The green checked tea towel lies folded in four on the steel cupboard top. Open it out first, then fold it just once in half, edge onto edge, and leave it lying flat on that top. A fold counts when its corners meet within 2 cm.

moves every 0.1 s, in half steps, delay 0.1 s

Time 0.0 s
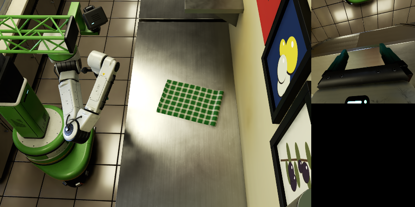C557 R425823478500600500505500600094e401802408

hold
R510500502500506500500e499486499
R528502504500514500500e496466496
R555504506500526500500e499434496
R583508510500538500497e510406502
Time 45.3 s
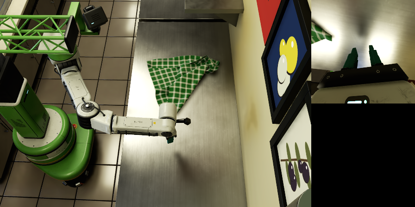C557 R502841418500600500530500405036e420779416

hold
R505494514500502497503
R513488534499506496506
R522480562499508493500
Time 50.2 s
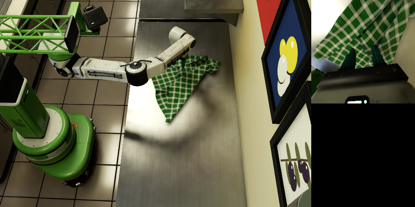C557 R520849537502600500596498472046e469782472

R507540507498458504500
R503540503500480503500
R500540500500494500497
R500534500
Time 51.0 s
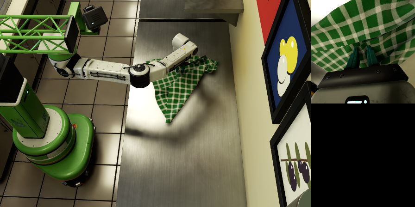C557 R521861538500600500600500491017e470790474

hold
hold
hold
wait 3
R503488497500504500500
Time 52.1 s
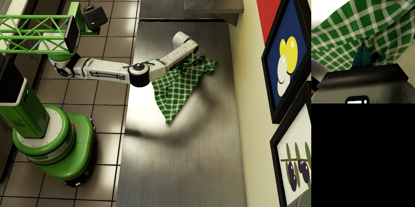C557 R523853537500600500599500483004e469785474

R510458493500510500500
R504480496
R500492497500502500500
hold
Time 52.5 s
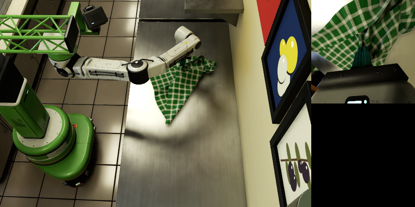C557 R524846535500600500597500477004e469782474

hold
hold
hold
R507486493500504500500
R516472485500512500500
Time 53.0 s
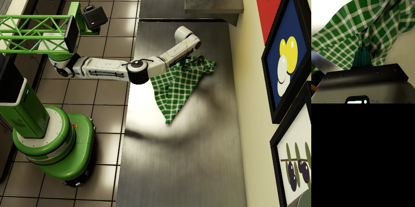C557 R525845535500600500597500476004e469781474

R528450474500520500500
R537434463500526500500
R543424458500530500500
R541426459500530500500
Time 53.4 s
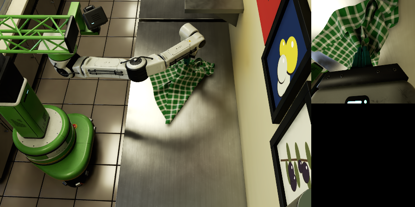C557 R532832528500600501591500459004e468776475

R532442470499522501500
R522460480499514499500
R510480490499508499500
R503492494
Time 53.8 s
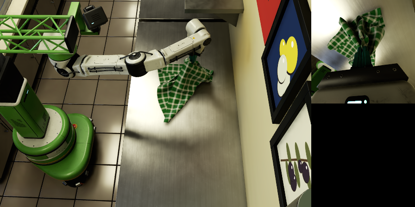C557 R537823523500600500585500448004e468772478

hold
hold
hold
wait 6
R504514499
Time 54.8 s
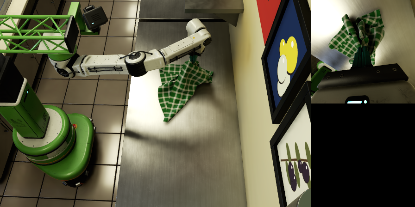C557 R537823523500600500585500448004e468772478

R512534495
R520562489
R526582487
R527592485
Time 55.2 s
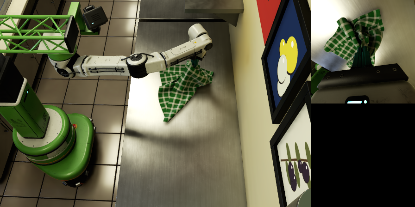C557 R541835521500600500585500448004e470779479

R525588485
R519578488
R514566492
R509548495
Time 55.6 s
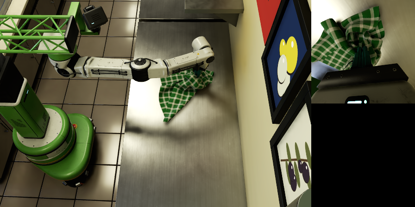C557 R546852519500600500585500448004e472789482

R504530496500500500540
R503514497
hold
hold
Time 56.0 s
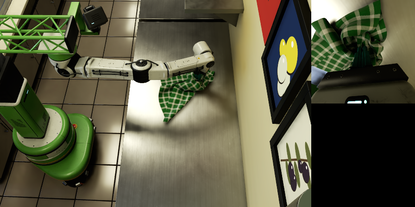C557 R546856518500600500585500448004e472792483

hold
hold
hold
hold
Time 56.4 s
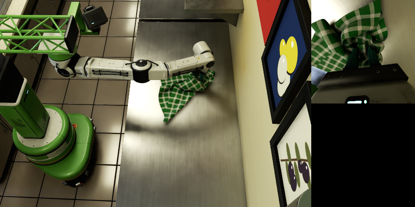C557 R546856518500600500585500448038e472792483

hold
hold
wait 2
R499486501
R497468500500502500504
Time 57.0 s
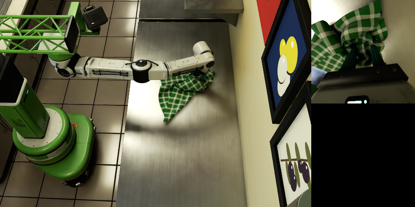C557 R546856518500600500585500448044e472791483

R493444496500512500500
R486430491500524500514
R475428485500536500500
R469434482500546500514
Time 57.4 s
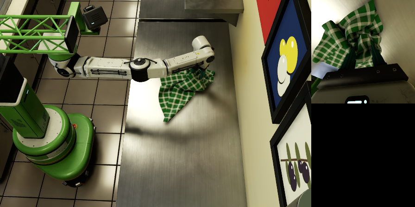C557 R543843517500600500576500435055e470783478

R472448485500540500500
R482464492500528500500
R490484495500514500500
hold
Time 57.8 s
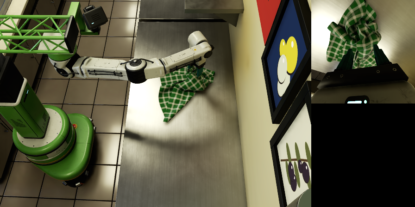C557 R539835514501600500560500420060e468778472

hold
hold
R507504507500492500496
R516510515500480500483
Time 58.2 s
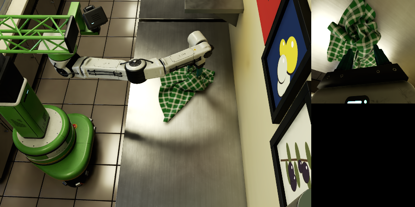C557 R540835515501600500561500421060e468778473

R527520524499466501500
R536524530500458500480
R533522527500462500500
R523514516500472500500
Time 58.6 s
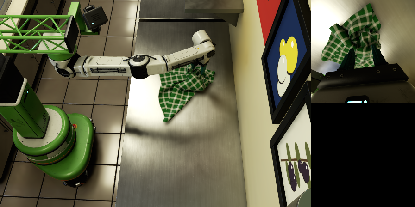C557 R546839520499600500580500440042e472783485

R511506509
hold
hold
hold
hold
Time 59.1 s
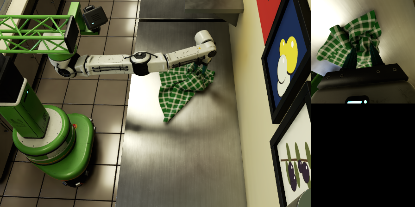C557 R548840521499600500583500444040e472784488

R501514501500496500495
R501532501500494500490
R500546503
R500550503500496500500
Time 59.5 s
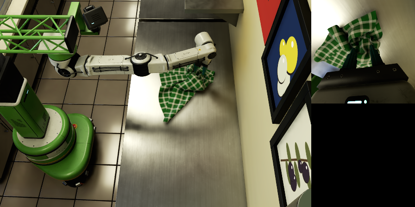C557 R548846521499600500585501447040e472787488

R501548501
R500540500
R500528500
R500518500
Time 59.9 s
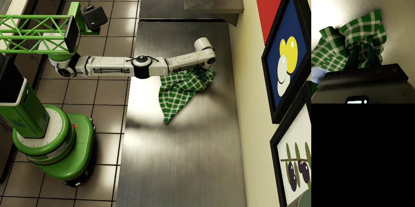C557 R548855522499600500585501448030e473792489

R500508500
hold
hold
R500500500501500499490
R500500500500500500490
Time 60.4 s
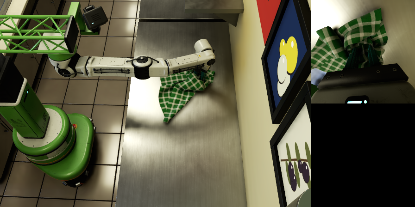C557 R548856522499600500585500448030e473792489

R499500499500500500490
hold
hold
R500498503500500500490
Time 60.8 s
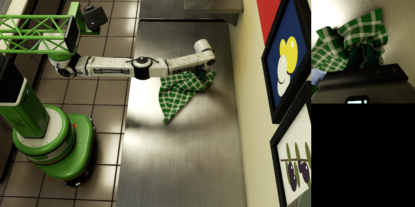C557 R548856521500600500585500448020e473792488

R500498503500500500490
R500498500500500500490
R499498499500500500490
R499500499500500500493
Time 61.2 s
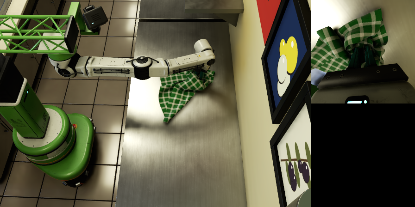C557 R548856522500600500585500448010e473792488

R500500500500500500495
hold
hold
hold
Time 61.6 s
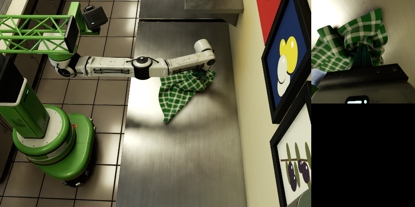C557 R548856522500600500585500448004e473792489

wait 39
Re499510496
Re499518496
Re499524496
Re499524496
Re499524496
Re499524496
Re499526496
Re499526496
Re499526496
Re499528496
R500494500
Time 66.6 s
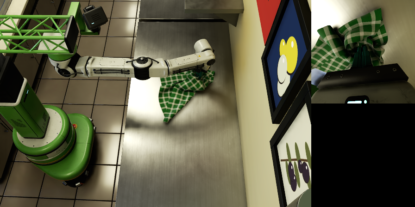C557 R548856522500600500585500448004e473793488

R501482499
R504464496
R507438490500502500500e498494504
R509420483500506500500e501500510
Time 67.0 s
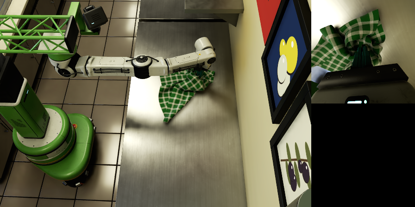C557 R549849521500600500585500448004e473791489

R514412471500514500500e505500520
R515412464499518501500
R514420459499522501500
R513430464499520499500
